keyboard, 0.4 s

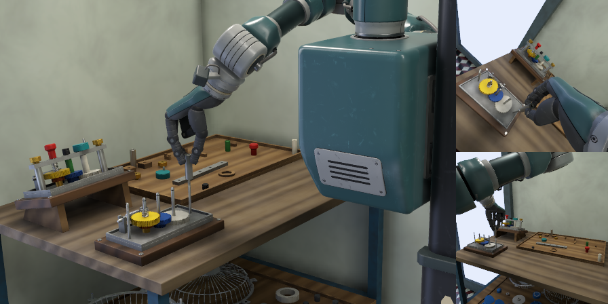R -84 381 1329, 0 100 1, -88 -1 48, 5, tips 15 35 124, 24 54 126, 6 55 125, -10 42 57, -22 42 52. Camera 518, -1 27 96, 100 3 0

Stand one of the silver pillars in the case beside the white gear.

> f4 w1 x5
